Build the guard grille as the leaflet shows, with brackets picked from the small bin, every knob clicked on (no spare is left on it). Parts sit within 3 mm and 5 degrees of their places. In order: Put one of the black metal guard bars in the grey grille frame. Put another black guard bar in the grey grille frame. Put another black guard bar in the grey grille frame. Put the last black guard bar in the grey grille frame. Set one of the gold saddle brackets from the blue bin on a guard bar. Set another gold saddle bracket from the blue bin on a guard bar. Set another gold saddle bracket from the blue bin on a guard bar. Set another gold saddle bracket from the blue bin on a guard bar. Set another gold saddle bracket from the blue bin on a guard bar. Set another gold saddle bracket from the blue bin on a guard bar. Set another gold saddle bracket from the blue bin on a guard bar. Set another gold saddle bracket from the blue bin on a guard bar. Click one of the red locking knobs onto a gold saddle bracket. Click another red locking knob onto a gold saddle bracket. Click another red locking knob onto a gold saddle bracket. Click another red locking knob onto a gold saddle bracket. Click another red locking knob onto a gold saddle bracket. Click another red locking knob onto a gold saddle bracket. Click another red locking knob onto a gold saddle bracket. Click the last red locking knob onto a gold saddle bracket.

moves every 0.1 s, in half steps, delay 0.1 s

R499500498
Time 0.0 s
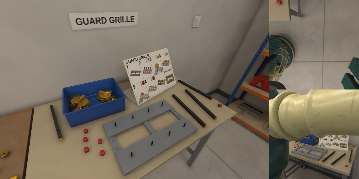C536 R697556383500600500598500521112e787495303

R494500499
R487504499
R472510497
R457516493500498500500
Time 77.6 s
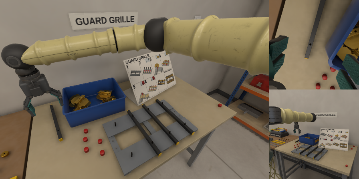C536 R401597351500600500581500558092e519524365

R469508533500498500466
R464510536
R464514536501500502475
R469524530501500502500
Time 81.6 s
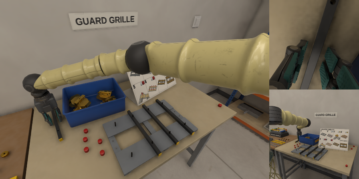C536 R390633363500600500581500559028e506541353

hold
hold
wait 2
R500492500
R500482500
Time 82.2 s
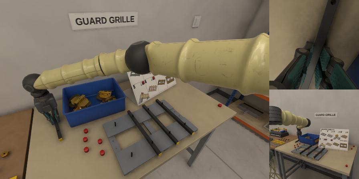C536 R390632363500600500581500559015e506541353

R500464500
R501448497e510480512
R501426497
R502414496
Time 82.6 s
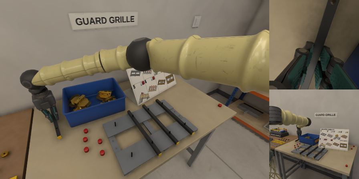C536 R390622363500600500581501559015e508536356

R502406499
R506406501
R514418496e520468520
R528434489
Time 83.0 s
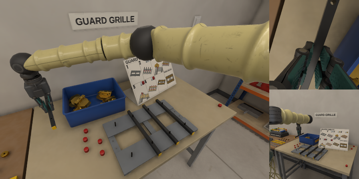C536 R391605362499600500581501559015e511527360

R551458486500502500500
R570474483500504500500
R587494476
R594500472499504498500e581500540
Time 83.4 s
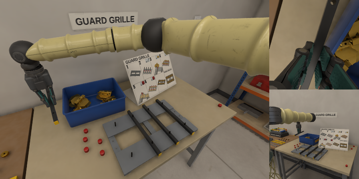C536 R403597359499600501582501557015e525523369

R594502469
R593498470499504498500
R592496473499504498500
R592498473499504498500e578500523
